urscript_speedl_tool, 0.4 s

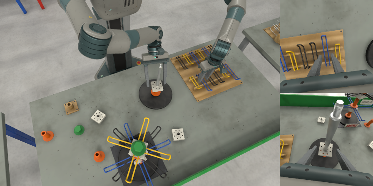R 98 832 512, 10 84 -54, -98 0 -18, 82. L 390 902 588, 0 100 0, -92 0 -40, 38. Base. Camera 944, 1 88 47, 100 -1 0

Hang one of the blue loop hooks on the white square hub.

speedl(in_tool([0.006, 0.157, -0.038, 0.00, 0.00, 0.00]), a=5) # right
rq_move(98) # right
speedl(in_tool([0.000, 0.002, 0.034, 0.00, 0.00, 0.00]), a=5) # left
rq_move(180) # left
set_base([0.000, 0.000, 0.000])
